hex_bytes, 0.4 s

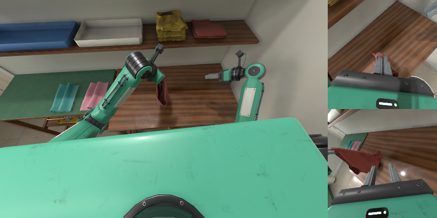R 263 484 454, -70 58 43, 69 40 60, 35. L -13 432 416, 36 76 54, 65 21 -73, 2. Base. Camera 1526, 0 89 45, 100 0 0

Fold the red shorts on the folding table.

7B578287888F7978D7AF17E07C97A57097D9B02FFF800800800
